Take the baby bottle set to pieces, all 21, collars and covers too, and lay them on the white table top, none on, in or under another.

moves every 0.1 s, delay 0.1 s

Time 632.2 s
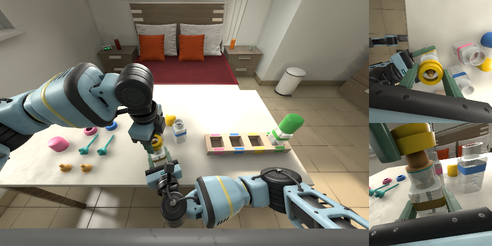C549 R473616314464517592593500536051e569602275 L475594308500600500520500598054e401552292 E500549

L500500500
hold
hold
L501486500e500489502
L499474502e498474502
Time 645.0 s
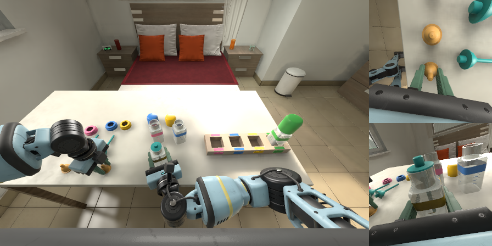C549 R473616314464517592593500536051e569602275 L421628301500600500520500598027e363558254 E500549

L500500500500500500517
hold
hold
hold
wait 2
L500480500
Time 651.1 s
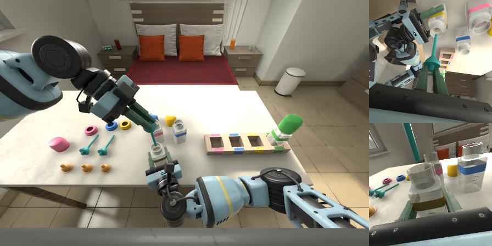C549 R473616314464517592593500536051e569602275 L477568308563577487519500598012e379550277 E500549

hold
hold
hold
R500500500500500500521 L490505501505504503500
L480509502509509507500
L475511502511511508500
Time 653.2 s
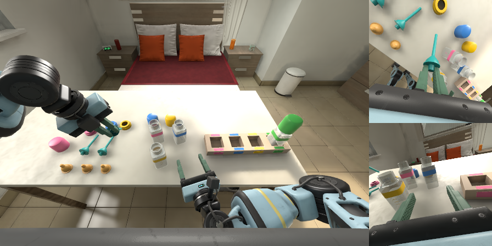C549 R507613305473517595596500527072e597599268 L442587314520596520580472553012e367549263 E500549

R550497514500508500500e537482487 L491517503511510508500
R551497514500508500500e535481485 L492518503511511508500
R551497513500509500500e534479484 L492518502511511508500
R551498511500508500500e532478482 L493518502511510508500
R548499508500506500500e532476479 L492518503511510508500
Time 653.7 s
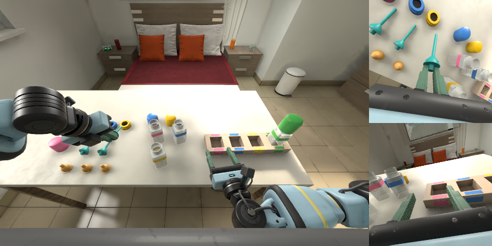C549 R534611312488518598599500512072e617588260 L437596315511592537592476530012e364552258 E500549

R545500505e531475476 L493517503511511508500
R544500504500502500500e530473474 L493516503511511509500
R544501503e527472473 L493518502511510509500
R544500502500501500500 L492517503511510508500
R543501501500501500500 L493517503511511508500
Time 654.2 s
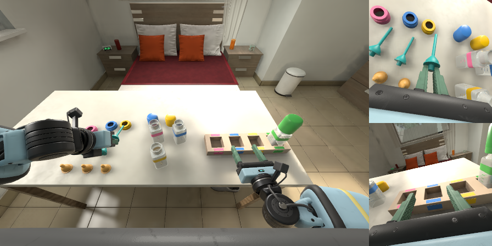C549 R559611315494518598600500506072e633574247 L433606317506584554599488507012e361555252 E500549

R543501502 L494518502510510507500
R544502502500501500500 L495520501508508506500
R543501502500502500500 L496524501505504504500
R543501502 L499527500
R544501502500501500500 L500524500
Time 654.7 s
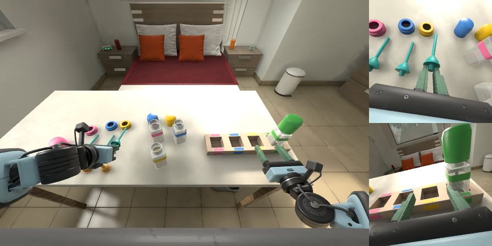C549 R583612316496517598600501504072e643560232 L430617318506575566600500491012e360559247 E500549

R542501501 L499518500
R526500501500501500500 L500509499
hold
R500500500 L500500500
L500500500500501500500
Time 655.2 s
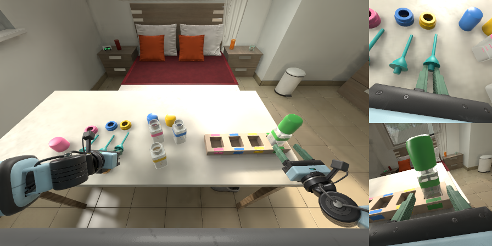C549 R599612316497517598600501503072e645553223 L430625318506575566600500491012e361563248 E500549

L500500500
hold
hold
L500501500
L500502500
hold
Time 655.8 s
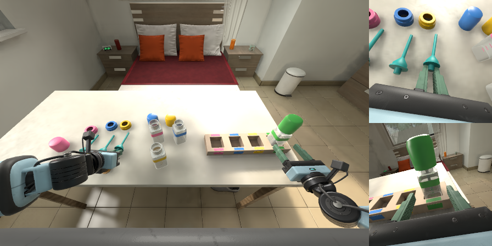C549 R599612316498517598600501502072e645553223 L430625318507575566600500490012e361562247 E500549

L500502500
Le501498503
L500502500
hold
L500502500
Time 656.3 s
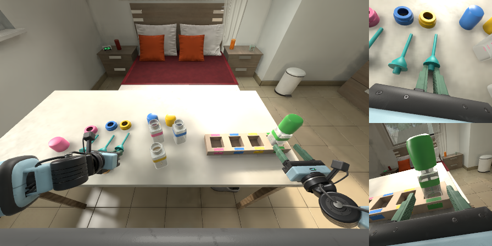C549 R599612316498518598600501502072e645553223 L430626318507575566600500490012e361562248 E500549

L500502500
L500500500
hold
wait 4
R500501505 L500500500500500500514
R499501510 L500500500500500500515
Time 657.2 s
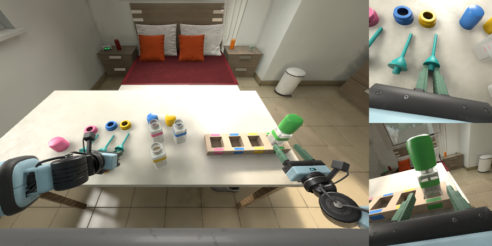C549 R599612316498517598600501502072e645553223 L430626318507575566600500490012e361562248 E500549

R499501512
R500502512
R500502512
R500501512 L500499500
R500501511 L500495499
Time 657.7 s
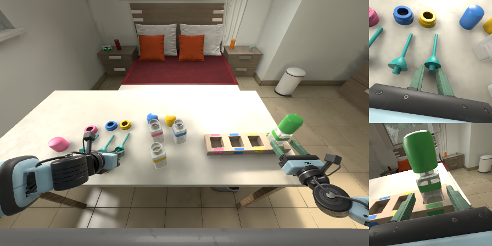C549 R599612322497517598600501502072e644555227 L430626318507575566600500490027e361562248 E500549

R500501509 L500489498
R500501509 L500486498
R500501509 L500486499
R500501509 L500487499
R499501510 L500487498500500500506
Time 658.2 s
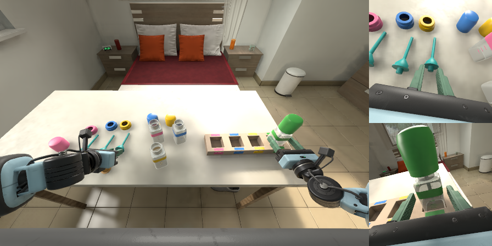C549 R599613328498517598600501502072e644557230 L430620317507575566599500490027e360560247 E500549

R499501510 L500481499
R500501509 L500476499500500500512
R501501509 L500473499
R499501508 L500474500
R499500505 L500484500
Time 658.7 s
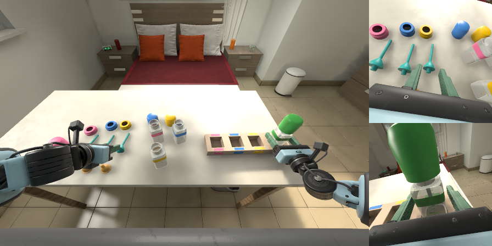C549 R599614333498517598600501502072e643559233 L430609316507575566600500490039e359556245 E500549

hold
hold
hold
R500500500500500500468
hold
hold
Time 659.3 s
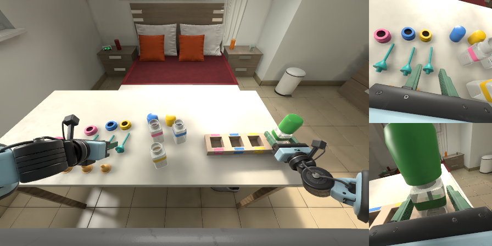C549 R599614334498517598600501502069e642559233 L430605316507575566600500490039e358555245 E500549

hold
hold
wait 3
R500497500 L504493500497503501504
R500494500 L509487500494506502508
R500489500 L511485500493508502500
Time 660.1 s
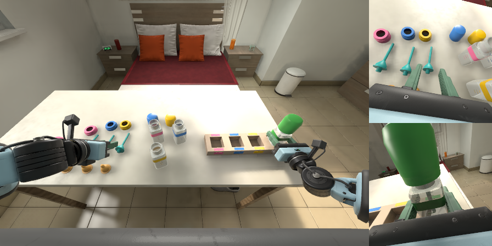C549 R599613334498518598600500502052e642559233 L431604316507576564599500488043e359554246 E500549

R500487500 L510486500493508502504
R500486500 L510485500493508502500e505490513
R500486500 L511486500492508503504
R500486500 L510486499493508503500
R497487500 L510486499493508502504
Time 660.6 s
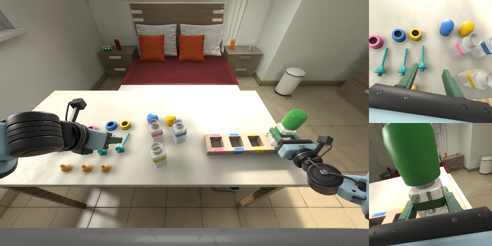C549 R599607334498517598600500502052e643556231 L437597316512584552596502474055e361550253 E500549

R481491496500499500500 L510485499493508502500
R464497491500498500500 L511486499493508502504
R457500489500498500500 L511487499493507502500
R456500488500497500500e493513519 L511488500493507502504
R456499488500497500500 L512488499493508503500
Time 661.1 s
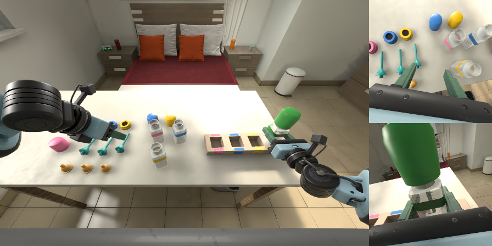C549 R586603331495518598600501505052e642559234 L442589316515591539591502460063e365547260 E500549

R456498489501497500500 L513489498493508503503
R455499489500497500500 L514489499494508503500
R455500489500497500500 L517490499494508503500
R455500490500498500500 L522490498495509503500e518491522
R455500490500497500500 L526492498496509503500e521491523
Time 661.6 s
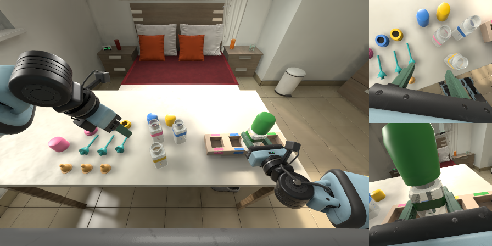C549 R562603325490517598599500510052e636568246 L450582315515596525584501446070e372544270 E500549

R455500490500496500500 L528494498497509503500e524493524
R455500491500494500500e476519525 L529496498497510503505
R455501491500493500500e474518524 L530497497497510504500
R454499492500493500500e472517522 L530496497497509504500
R454501492500493500500e470518521 L530498496497509504500
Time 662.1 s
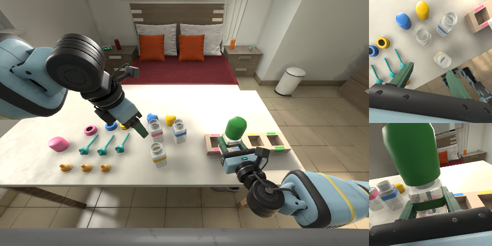C549 R537602320482517597598500518052e623580260 L465579313513598516573502432075e385540283 E500549

R455501493500493500500e469516520 L530497497497509503500
R456504493500494500500e468516518 L530498497497509503500
R458506493500494500500 L530498497497509503500
R464510494500495500500 L529498497497510503503
R469513495500495500500 L528497496497510504500
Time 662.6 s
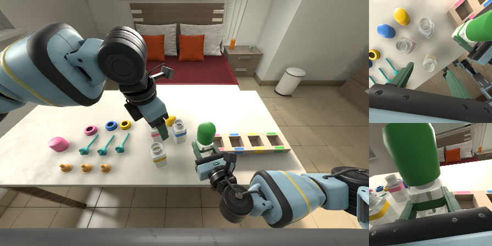C549 R513604316471517594595500530052e606589270 L481578312508599508560502420075e402537293 E500549

R472515496500495501500 L529497496497509504500
R475516496500496501500 L530497497497509503500
R484516497 L530497498497509503500
R494513499e494503501 L527497498497509503500
R499508500e498499501 L517498498498506502503
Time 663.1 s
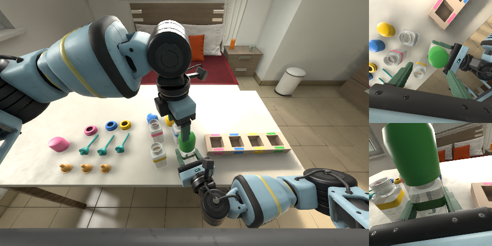C549 R499612314464517592593500536052e596596271 L497576310502600502545500411078e421535299 E500549

Re500499501
L500500500
L499500500500500500494
hold
hold
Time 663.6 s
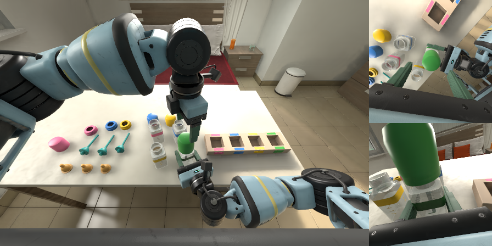C549 R499614314464517592593501536052e595596272 L501576309500600500540500408081e426535299 E500549

hold
hold
hold
R500502500
R500503501
R500503500
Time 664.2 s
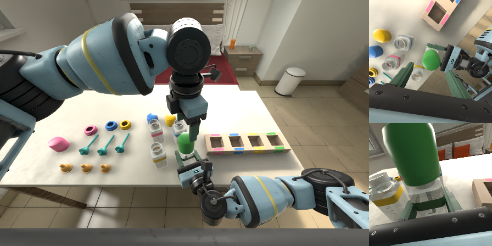C549 R499615315464517592593501536052e595596272 L501576309500600500540500408075e426535299 E500549

R500503500
R500503500
R500503500500500499500
R500503500
R500500500500500500500
hold
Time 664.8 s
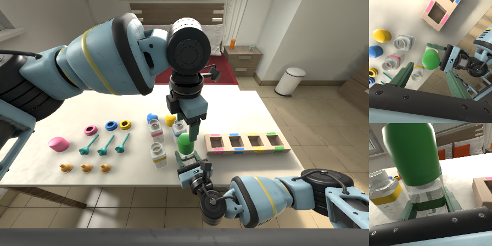C549 R499616315464517592593500536052e595596272 L501576309500600500540500408075e426535299 E500549

hold
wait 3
L500513500
L501526499
L501533499
L500531499
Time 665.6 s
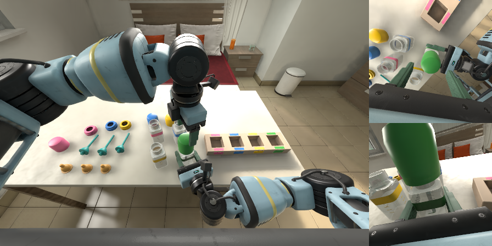C549 R499616315464517592593500536052e595596272 L501583309500600499540500408075e426538300 E500549

L500528499
L500525499
L500520500
L499516500
hold
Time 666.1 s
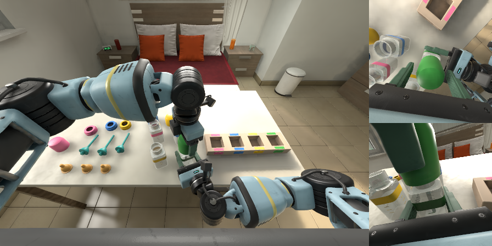C549 R499616315464517592593500536052e595596272 L501597309500600500540500408075e425546300 E500549

L500503500
hold
L500500500500500500468
hold
hold
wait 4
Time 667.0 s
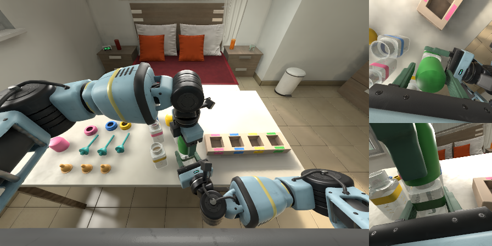C549 R499616315464517592593500536052e595596272 L501598309500600500540500408061e425547300 E500549

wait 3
L500499500
L500496500
L500494501
L500493501e500492500
L500494500
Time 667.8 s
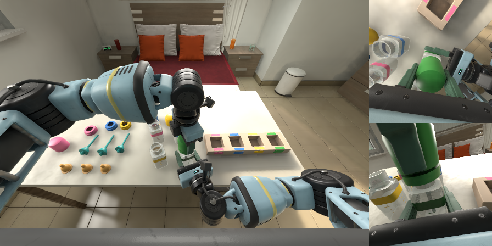C549 R499616315464517592593500536052e595596272 L501597309500600500540500408055e425547300 E500549

L500494499
L500495500
L500494500
L500495500
hold
